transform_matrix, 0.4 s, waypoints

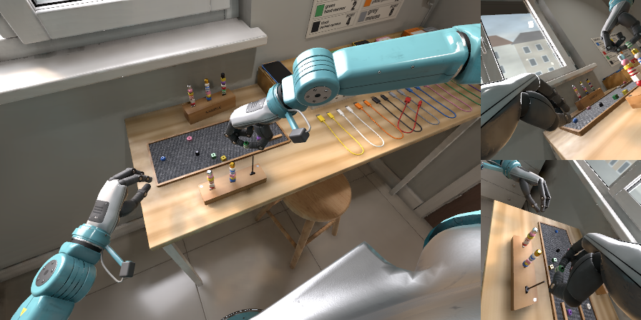R 463 -219 110, 0 1 -100, 75 67 1, 2, tips 18 34 106, 19 58 108, 7 44 65. L 519 21 55, 49 -64 -59, -54 30 -79, 2, tips 15 -38 124, 21 -55 125, 4 -56 125. Base. Camera 166 -36 522, 52 -29 -80, -49 -87 0
right matrix: -0.666 0.746 0.005 0.463 0.746 0.666 0.009 -0.219 0.004 0.010 -1.000 0.110; gripper: 0.002; thumb: 0.018 0.034 0.106; index: 0.019 0.058 0.108; middle: 0.007 0.044 0.065
left matrix: -0.680 -0.541 0.495 0.519 -0.706 0.302 -0.641 0.021 0.197 -0.785 -0.587 0.055; gripper: 0.002; thumb: 0.015 -0.038 0.124; index: 0.021 -0.055 0.125; middle: 0.004 -0.056 0.125
base: 0.000 0.000 0.000

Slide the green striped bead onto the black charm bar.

right matrix: -0.640 0.768 0.000 0.445 0.768 0.640 0.003 -0.228 0.002 0.002 -1.000 0.104; gripper: 0.000; thumb: 0.018 0.037 0.105; index: 0.019 0.055 0.106
left matrix: -0.680 -0.541 0.495 0.519 -0.707 0.302 -0.640 0.021 0.197 -0.785 -0.587 0.055; index: 0.021 -0.056 0.125
